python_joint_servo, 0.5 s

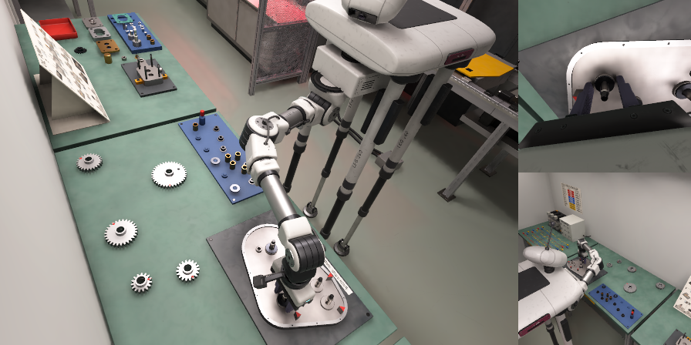R joints -12 101 -96 67 -77 89 -99, 686 452 29, 0 0 -100, -5 -100 0, 43. Torso joints 575. Base. Camera 1008 650 832, -44 -53 -72, -84 53 13
arm.servo_j([-0.205, 1.766, -1.679, 1.178, -1.351, 1.547, -1.723])
arm.gripper.move(0.043)
torso.move(0.575)
base.move(0.000, 0.000, 0.000)

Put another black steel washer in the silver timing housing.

arm.servo_j([-0.208, 1.784, -1.668, 1.169, -1.339, 1.567, -1.727])
arm.gripper.move(0.041)
